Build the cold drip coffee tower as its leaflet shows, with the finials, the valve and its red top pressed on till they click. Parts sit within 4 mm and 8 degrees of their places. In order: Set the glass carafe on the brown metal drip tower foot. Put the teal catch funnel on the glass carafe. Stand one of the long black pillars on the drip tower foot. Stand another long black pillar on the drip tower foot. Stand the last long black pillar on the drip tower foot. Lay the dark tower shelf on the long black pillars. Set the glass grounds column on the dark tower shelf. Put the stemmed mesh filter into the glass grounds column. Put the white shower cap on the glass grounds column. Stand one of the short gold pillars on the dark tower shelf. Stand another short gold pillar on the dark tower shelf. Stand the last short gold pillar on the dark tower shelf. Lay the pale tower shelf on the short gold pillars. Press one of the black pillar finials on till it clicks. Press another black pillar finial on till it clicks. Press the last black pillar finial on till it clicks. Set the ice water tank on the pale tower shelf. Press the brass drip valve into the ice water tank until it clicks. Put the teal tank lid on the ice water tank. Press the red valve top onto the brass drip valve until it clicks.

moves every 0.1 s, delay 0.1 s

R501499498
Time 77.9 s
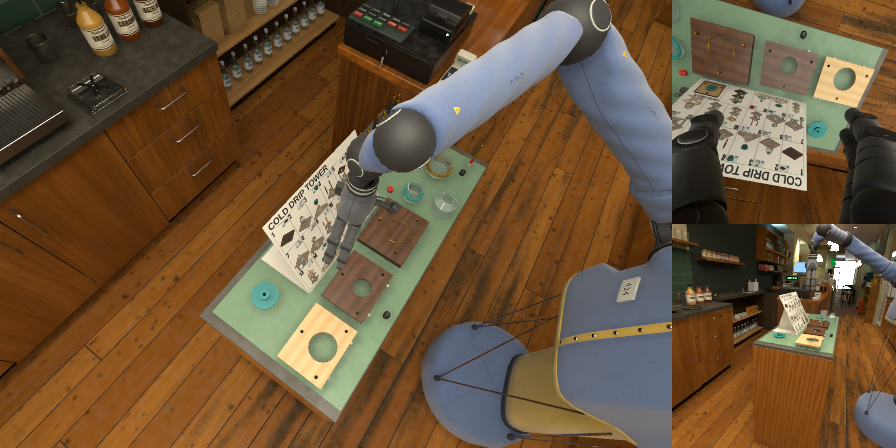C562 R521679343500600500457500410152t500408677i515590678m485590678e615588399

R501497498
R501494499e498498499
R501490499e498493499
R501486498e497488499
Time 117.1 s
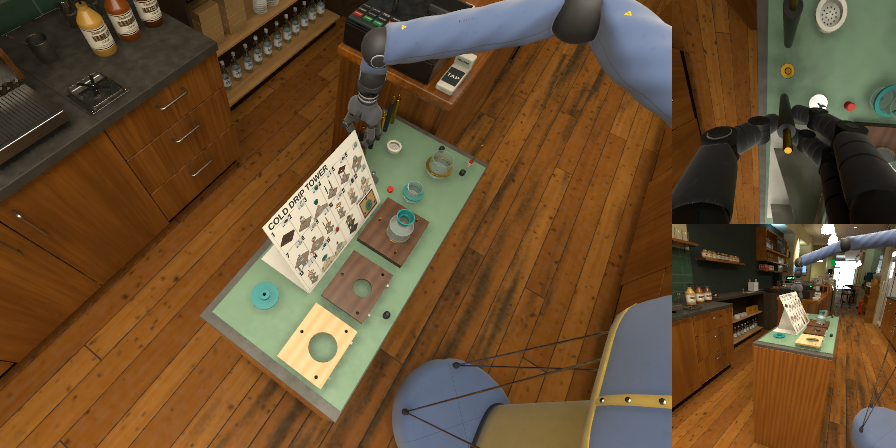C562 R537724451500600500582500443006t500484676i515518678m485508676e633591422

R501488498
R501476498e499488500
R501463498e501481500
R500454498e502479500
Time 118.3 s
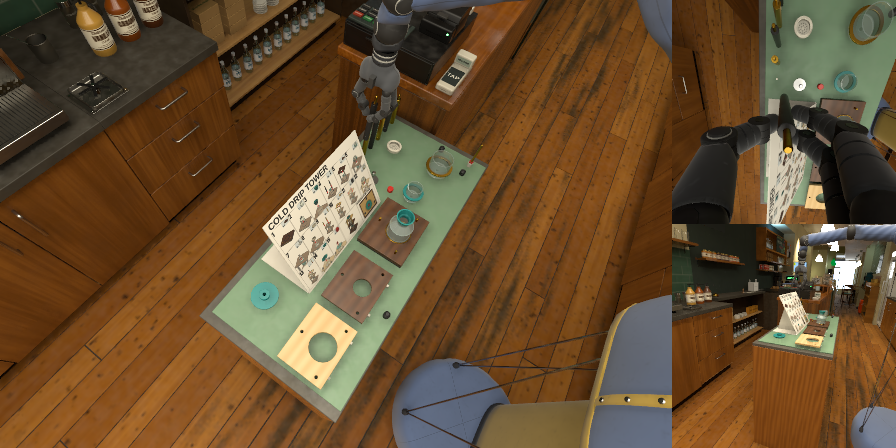C562 R541682439499600501582501443006t500484676i515518678m485508676e645565424

R516501449499500498500e507499502
R515502449e505503502
R515504449e503504502
R516504449e503504502
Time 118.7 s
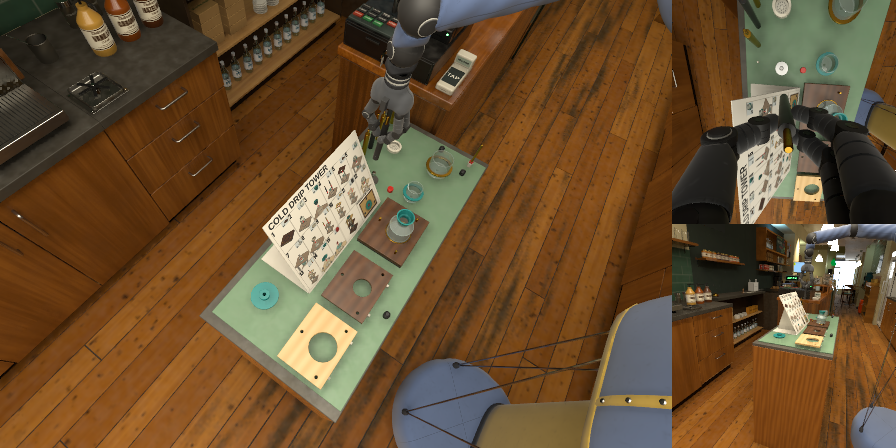C562 R546681420500600501582500443006t500484676i515518678m485508676e649561424

R516503450e500504501
R516503448e498503500
R515503449
R515503450
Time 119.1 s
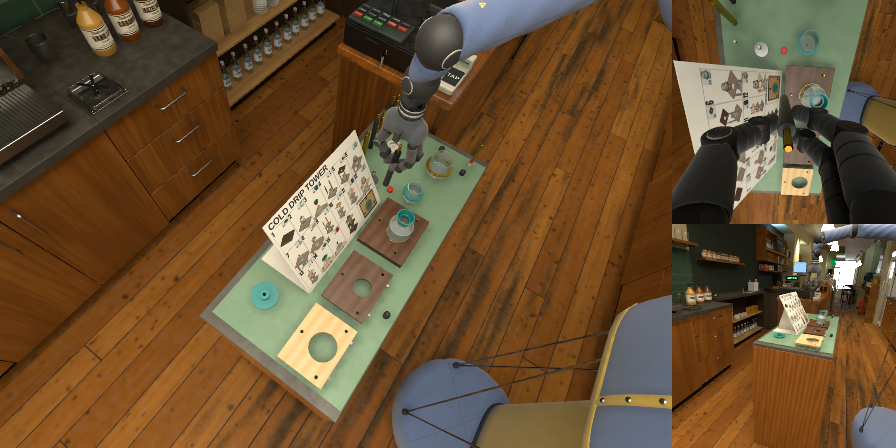C562 R554684395501600501582500443006t500484676i515518678m485508676e650561424

R515505449499500499500
R515508450
R515516453e484510496
R513524458500500499500
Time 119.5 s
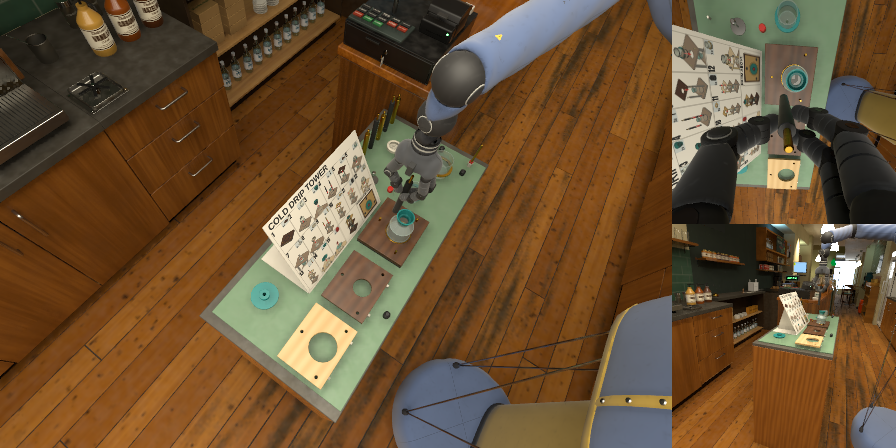C562 R560687373501600501582500443006t500484676i515518678m485508676e645564423

R509533467
R507542476
R504543488499500500500e492530501
R502540494
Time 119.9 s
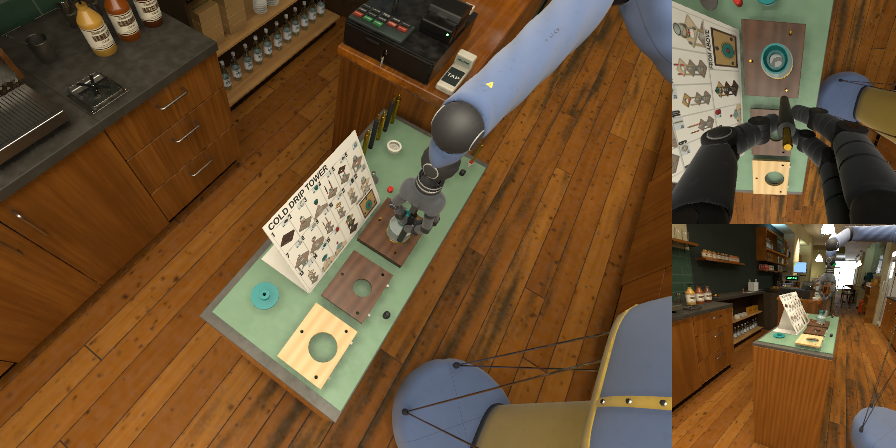C562 R564702358502600501582499442006t500484676i515518678m485508676e635573421

R502529497e499529502
R502519498e504524504
R501509499e503512502
R500502498
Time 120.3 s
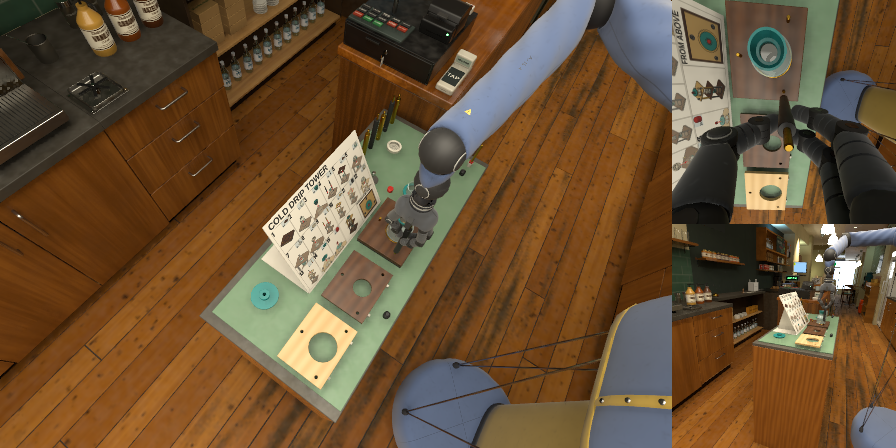C562 R564716357502600500582498443006t500484676i515518678m485508676e633584422

hold
hold
hold
hold
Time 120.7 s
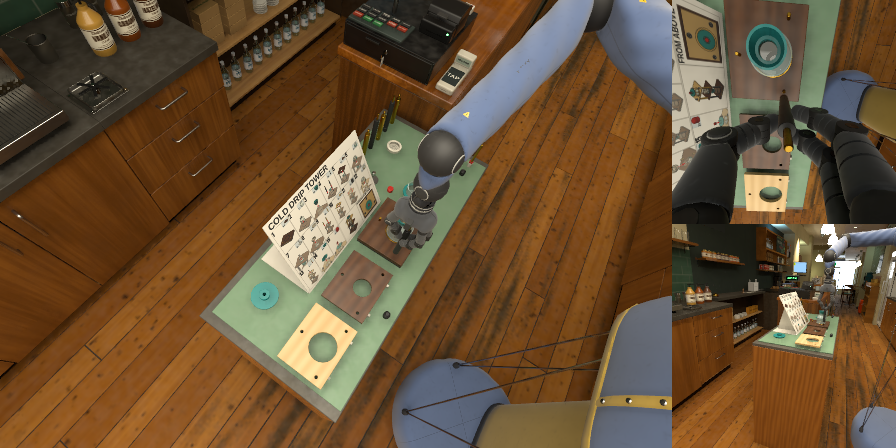C562 R564717357502600500582498443006t500484676i515518678m485508676e633584422

hold
R500499499
hold
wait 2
R503500502
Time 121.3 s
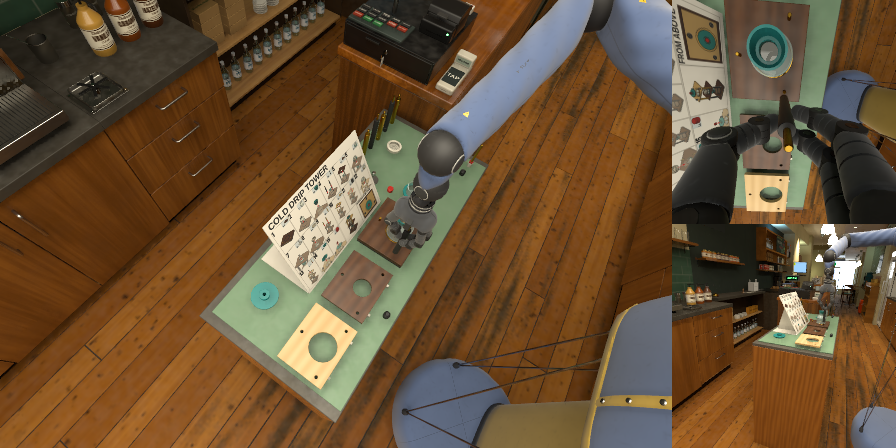C562 R564717357502600500582499443006t500484676i515518678m485508676e633585422

R506503505
R505504504
R503504501
R501502499
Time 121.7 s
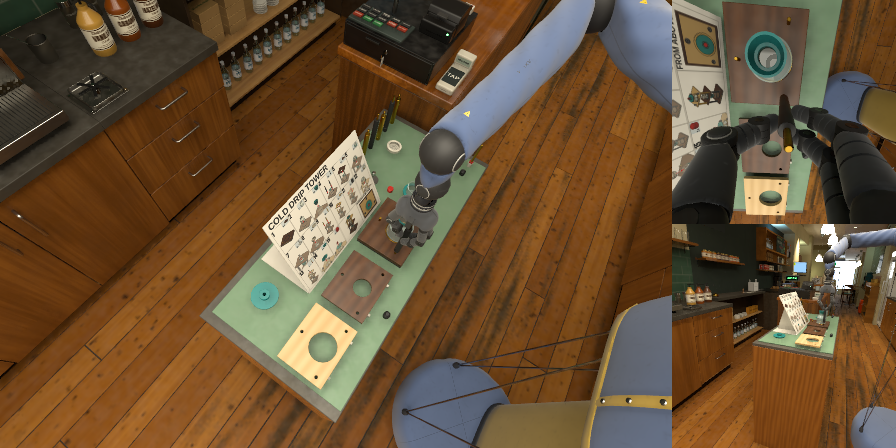C562 R566719359502600500582499443006t500484676i515518678m485508676e636586423

hold
hold
hold
R501498499
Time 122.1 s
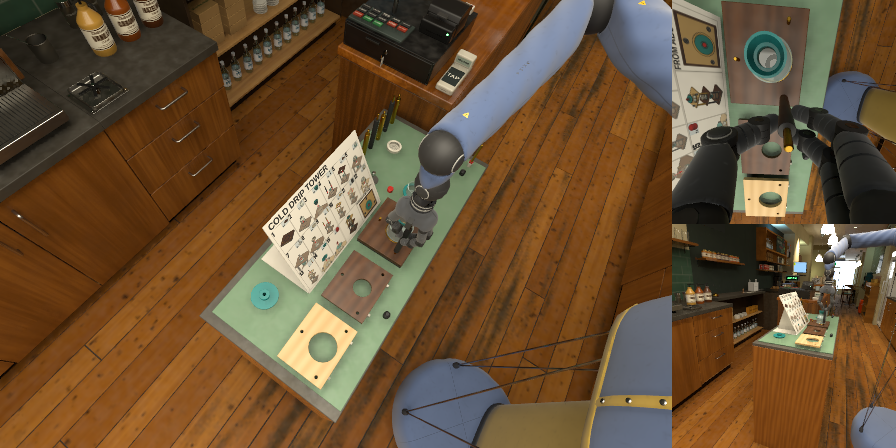C562 R566720359502600500582499443006t500484676i515518678m485508676e635586423

hold
hold
hold
hold
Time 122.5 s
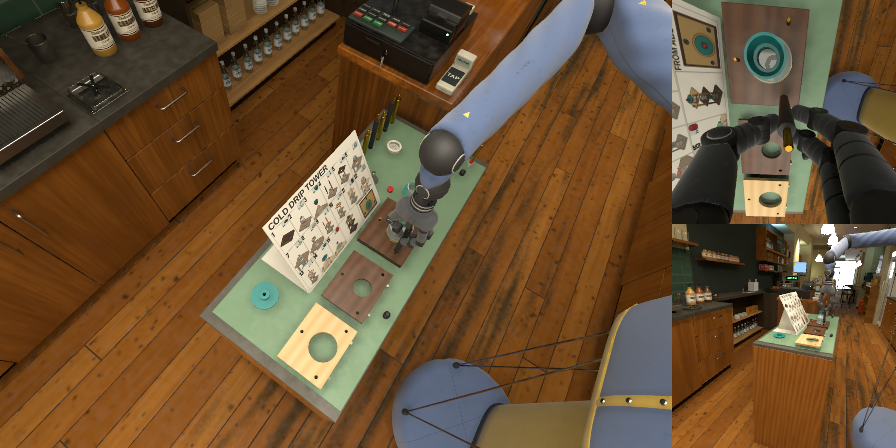C562 R566720359502600500582499443006t500484676i515518678m485508676e636586423

R501502499
R501506499
R500508499
R500508499
R500507499
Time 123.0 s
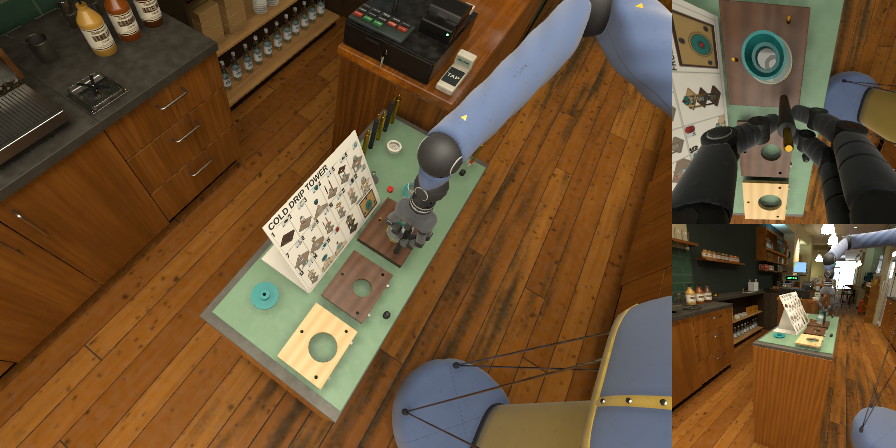C562 R566723360502600500582498443006t500484676i515518678m485508676e635588423

R500506498
R500503498
hold
hold
